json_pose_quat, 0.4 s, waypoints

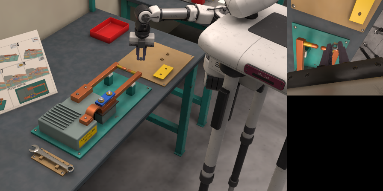R 654 0 997, 0 1 -100, -75 -66 0, 16. Base. Camera -378 1173 2044, 50 -59 -63, -73 -68 5
{"arm": {"position": [0.654, 0.000, 0.997], "rotation": [0.003, -0.911, 0.412, 0.002], "gripper": 0.016}, "base": [0.000, 0.000, 0.000]}

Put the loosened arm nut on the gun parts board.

{"arm": {"position": [0.670, -0.055, 0.927], "rotation": [0.001, -0.738, 0.675, 0.002], "gripper": 0.000}}
